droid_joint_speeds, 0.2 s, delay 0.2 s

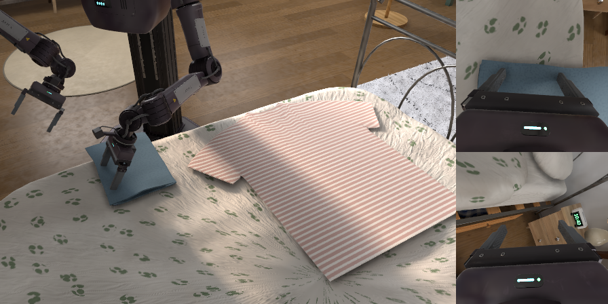R joints 78 45 -123 123 -37 -83 104, 452 -187 665, 79 -21 -57, 30 -68 67, 110. L joints 18 23 -16 85 -64 -44 -144, 550 141 595, 35 -36 -86, -72 -69 0, 110. Torso joints 545. Camera 1311 750 1451, -73 -21 -65, -28 96 0

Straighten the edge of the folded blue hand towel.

[0.00, 0.00, 0.00, 0.00, 0.00, 0.00, 0.00, 0.00, 0.00, 0.00, 0.00, 0.00, 0.00, 0.00, 0.00, 0.00, 0.000]
